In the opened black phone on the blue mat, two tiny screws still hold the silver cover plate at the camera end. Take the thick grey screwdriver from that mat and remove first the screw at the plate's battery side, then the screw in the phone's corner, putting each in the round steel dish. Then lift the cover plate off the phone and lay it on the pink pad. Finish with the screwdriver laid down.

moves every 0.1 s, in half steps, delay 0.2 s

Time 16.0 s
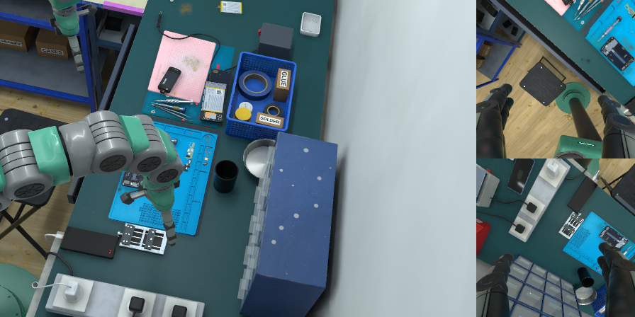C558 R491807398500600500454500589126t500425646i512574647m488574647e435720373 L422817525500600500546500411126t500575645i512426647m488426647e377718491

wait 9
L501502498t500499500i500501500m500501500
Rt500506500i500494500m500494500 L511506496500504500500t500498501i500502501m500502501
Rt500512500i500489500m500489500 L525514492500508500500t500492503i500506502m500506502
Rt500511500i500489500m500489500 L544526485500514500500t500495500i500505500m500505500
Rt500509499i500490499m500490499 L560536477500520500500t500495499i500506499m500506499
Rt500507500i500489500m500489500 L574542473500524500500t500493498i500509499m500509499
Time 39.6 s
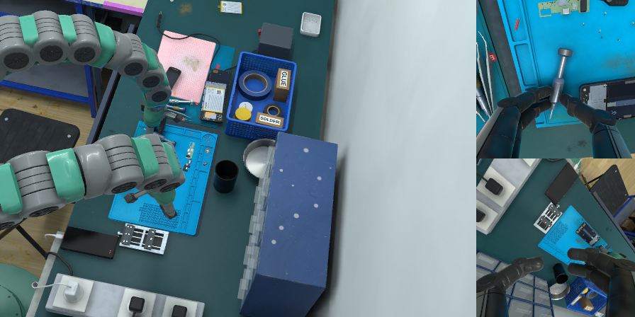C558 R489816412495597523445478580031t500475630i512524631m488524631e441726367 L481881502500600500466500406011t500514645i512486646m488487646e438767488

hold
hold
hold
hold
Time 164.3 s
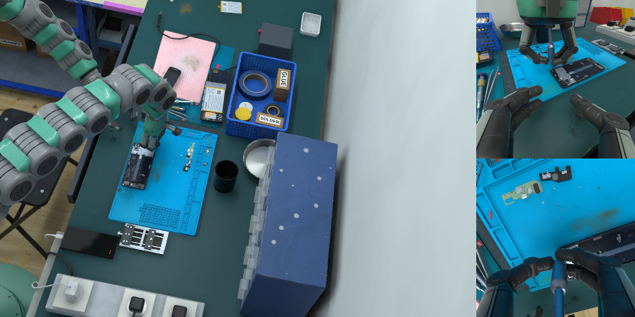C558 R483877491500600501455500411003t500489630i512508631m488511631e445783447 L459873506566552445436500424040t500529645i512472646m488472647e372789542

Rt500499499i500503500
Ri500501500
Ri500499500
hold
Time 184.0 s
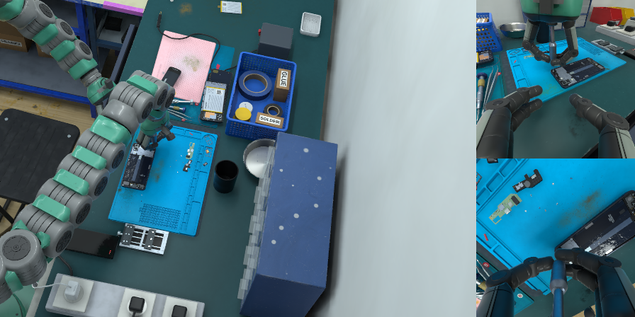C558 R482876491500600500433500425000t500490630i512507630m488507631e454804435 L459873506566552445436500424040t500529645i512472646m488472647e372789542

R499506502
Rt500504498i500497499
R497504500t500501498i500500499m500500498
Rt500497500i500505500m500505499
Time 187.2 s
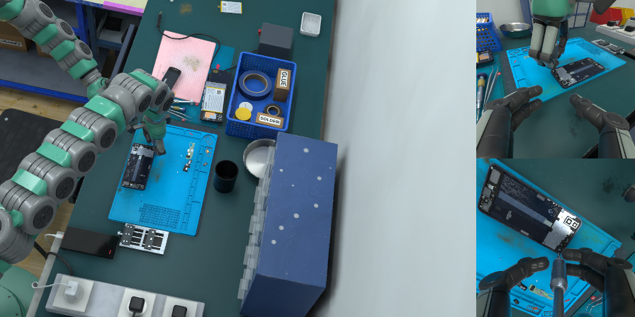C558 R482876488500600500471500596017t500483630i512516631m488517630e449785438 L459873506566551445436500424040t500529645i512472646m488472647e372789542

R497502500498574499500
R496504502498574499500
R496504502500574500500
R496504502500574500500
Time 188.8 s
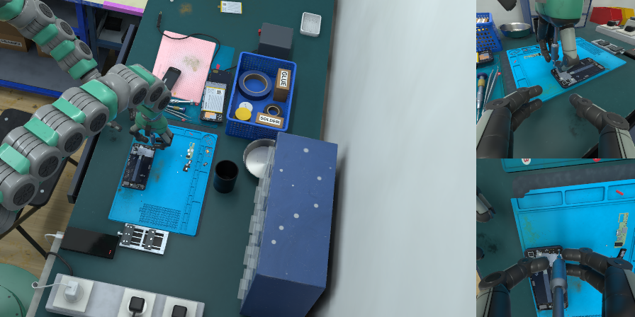C558 R480876490500600500594500466017t500483630i512516631m488517630e444780445 L459873506566552445436500424040t500529645i512472646m488472647e372789542

R503508503498574499500
R503508503500574500500
R504508501500574500500
R504508501500574500500
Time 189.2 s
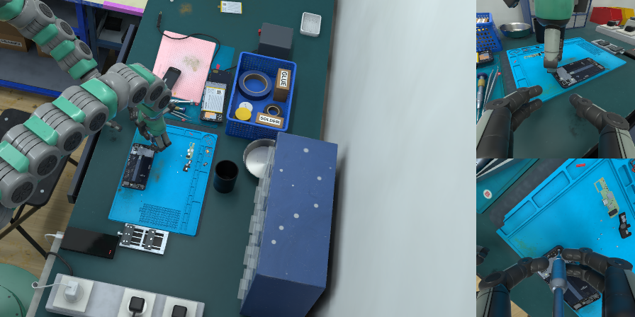C558 R480876491500600500563500422017t500483630i512516631m488517630e444780446 L459873506566552445436500424040t500529645i512472646m488472647e372789542

R503508503500574500500
R506508502500574500500
R507508501500574500500
R504508501500574500500
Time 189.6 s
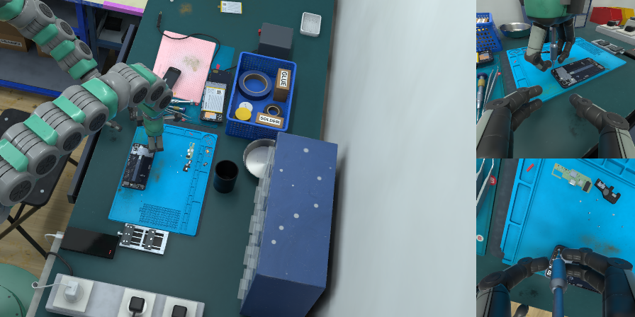C558 R481876491499600500512500401017t500483630i512516631m488517630e444781447 L459873506566551445436500424040t500529645i512472646m488472647e372789542

R504508498498574499500
R504506498498570499500
R504508498500546500500
R501508498500518500500
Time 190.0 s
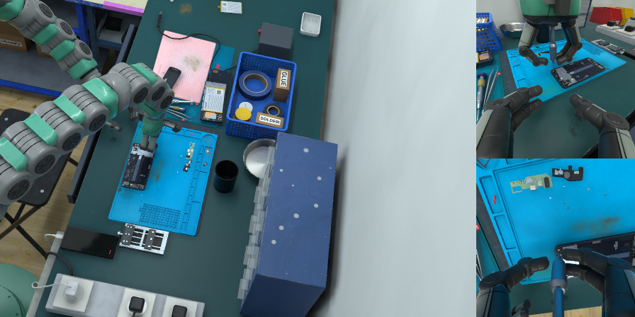C558 R482876491500600500465500406017t500483630i512516631m488517630e444781447 L459873506566551445436500424040t500529645i512472646m488472647e372789542

hold
hold
hold
hold
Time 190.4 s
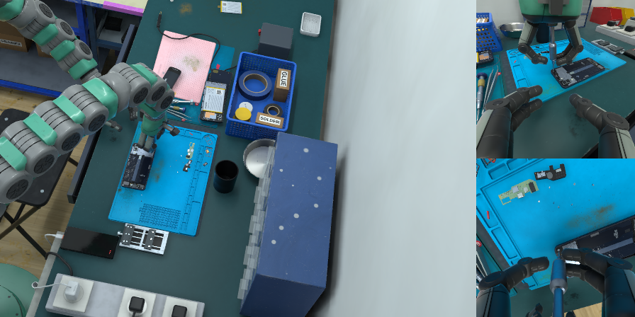C558 R482876491500600500452500412017t500483630i512516631m488517630e444781447 L459873506566551445436500424040t500529645i512472646m488472647e372789542

R504508498
hold
hold
hold
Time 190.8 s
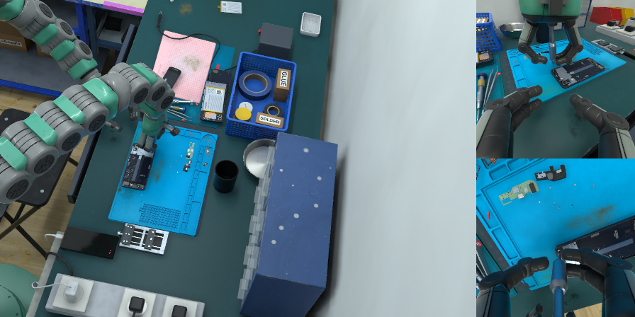C558 R482876491500600500452500412017t500483630i512516631m488517630e444781447 L459873506566552445436500424040t500529645i512472646m488472647e372789542

hold
Rt500505500i500495500m500495500
R500506497
Ri500495500m500495500
Rt500503500i500495500m500495500
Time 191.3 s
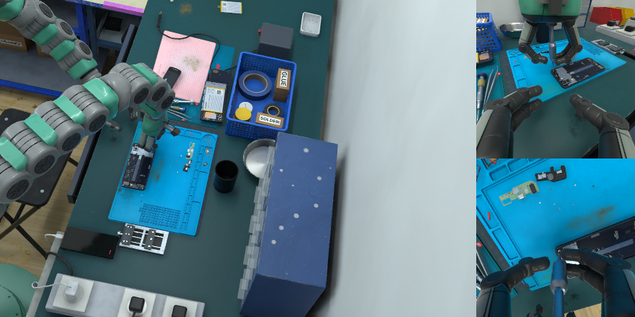C558 R482876491500600500452500412012t500485630i512514631m488515631e444781447 L459873506566552445436500424040t500529645i512472646m488472647e372789542

Rt500503500i500495500m500499500
Rt500504500i500495500m500501500
Rt500499499i500499499m500499499
Rt500501498i500499498m500497498
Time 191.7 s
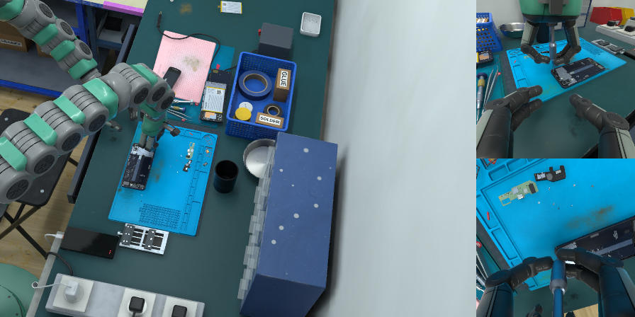C558 R482876491500600500452500412004t500489630i512508631m488512631e444781447 L459873506566552445436500424040t500529645i512472646m488472647e372789542

R500508500i500499498m500496498
Rt500502498
R500506500500486500500t500502499i500498499m500496499
R498506499500456500500
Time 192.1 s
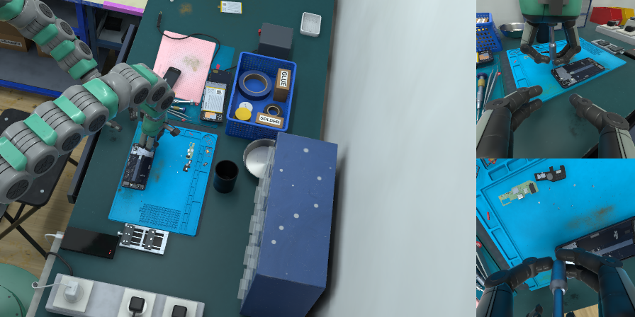C558 R482876491500600500452500412003t500489629i512508630m488511630e444781447 L459873506566552445436500424040t500529645i512472646m488472647e372789542

R498508499500432500500t500502499
R497508500500424500500t500503499
R497506500500424500500i500498499
R497506497500424500500
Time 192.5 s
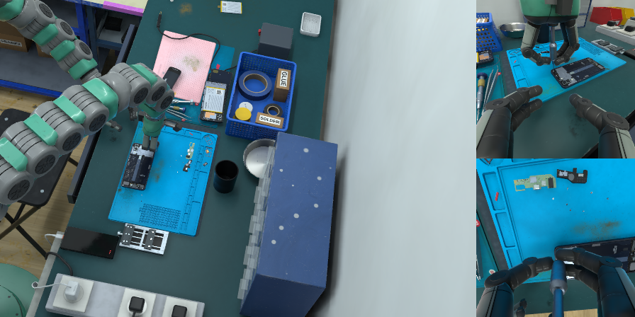C558 R482876491500600500484500401002t500489629i512508630m488510631e444781447 L459873506566552445436500424040t500529645i512472646m488472647e372789542

R497508497502424501500i500497499
R497508497502424501500
R498508496500422500500
R498508496499422502500
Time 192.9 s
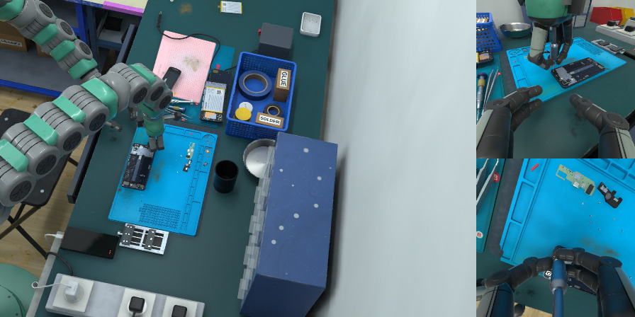C558 R481876491500600500544500410001t500490629i512507631m488509631e444780446 L459873506566552445436500424040t500529645i512472646m488472647e372789542

R498508496499424502500
R499510494500424500500
R499510494500422500500
R499508494499422502500
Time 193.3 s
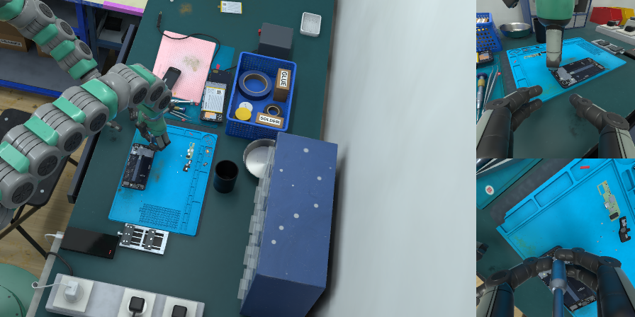C558 R480876490500600500585500447001t500490629i512507631m488509631e444780445 L459873506566552445436500424040t500529645i512472646m488472647e372789542

R501508496499424502500
R501510496500424500500
R502510494500424500500
R502508494499424502500
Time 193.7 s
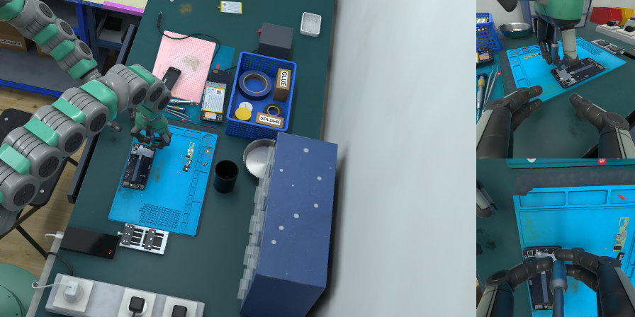C558 R480876490501600500600499499001t500490629i512507631m488509631e444780444 L459873506566552445436500424040t500529645i512472646m488472647e372789542

R502508494499424502500
R505510494499422502500
R504508495499422502500
R504508495500424500500
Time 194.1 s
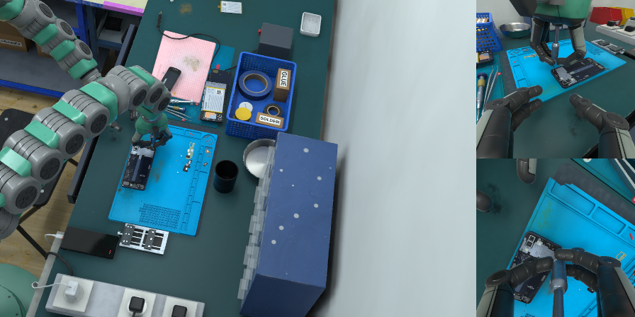C558 R480876489500600500586500552001t500490629i512507631m488509631e445780443 L459873506566551445436500424040t500529645i512472646m488472647e372789542

R505508497502424501500
R505508497499424502500t500503498m500497498
R505508497499424502500
R505508497500424500500
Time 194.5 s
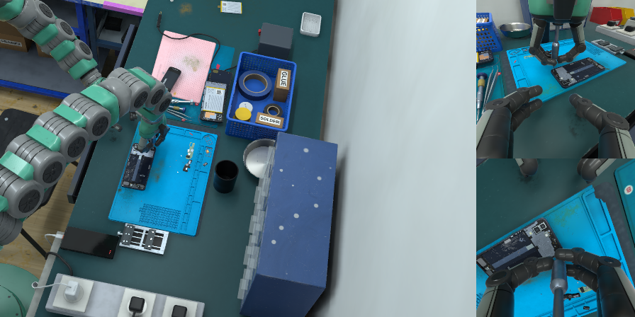C558 R481876488500600500552500586001t500490629i512507631m488509631e446780442 L459873506566552445436500424040t500529645i512472646m488472647e372789542

R505506497500422500500
R504508498500422500500
R506508499499424502500
R504506501500424500500
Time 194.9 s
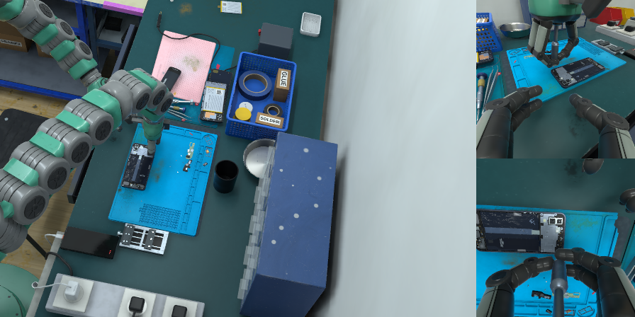C558 R482876488500600500492500600001t500490629i512507631m488509630e448783439 L459873506566552445436500424040t500529645i512472646m488472647e372789542

R506506502500422500500
R503506503500422500500
R503506503500424500500
R503506503500424500500
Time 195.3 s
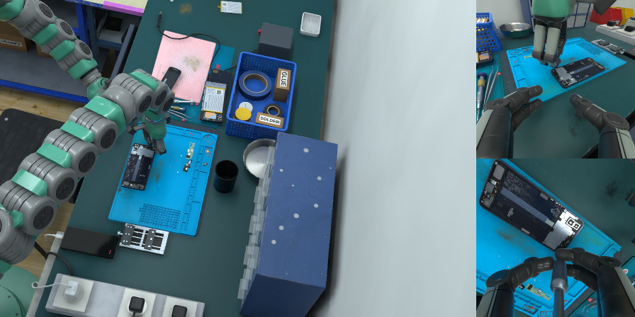C558 R483876488500600500447500585000t500490629i512507631m488509630e450787437 L459873506566552445436500424040t500529645i512472646m488472647e372789542

R502506504502422501500
R500506503502424501500
R502504504500424500500
R500504503500424500500
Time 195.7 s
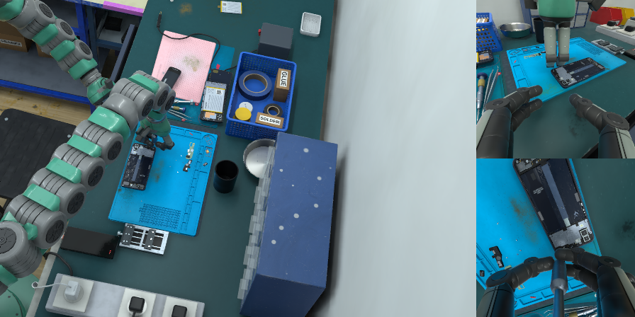C558 R483876489500600501407500538000t500490629i512507631m488509630e453796434 L459873506566552445436500424040t500529645i512472646m488472647e372789542

R500504503502422501500
R500504503500422500500
R499504504500424500500
R497504503500424500500
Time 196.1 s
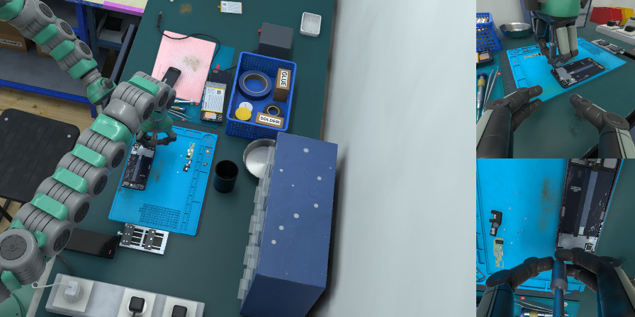C558 R483876490500600501401500484000t500490629i512507631m488509631e454802434 L459873506566552445436500424040t500529645i512472646m488472647e372789542

R497502503500424500500
R497502503500422500500
R496504502500436500500
R497504500500466500500
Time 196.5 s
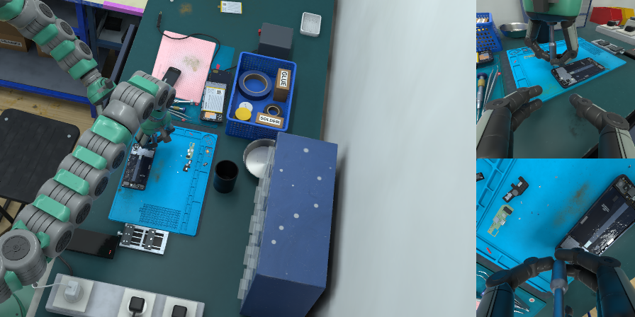C558 R483876490500600500425500434000t500490629i512507631m488509631e454803435 L459873506566552445436500424040t500529645i512472646m488472647e372789542

hold
hold
hold
hold
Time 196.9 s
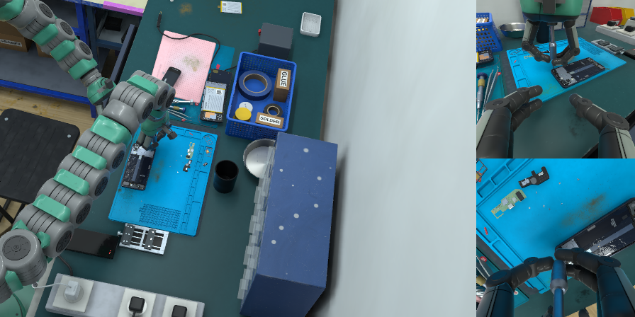C558 R482876491500600500435500424000t500490629i512506631m488509631e454804435 L459873506566552445436500424040t500529645i512472646m488472647e372789542

R500502500t500501499i500500499m500499499
Rt500496500i500505500m500504500
Rt500493501i500509500m500507500
Rt500493501i500509500m500507500
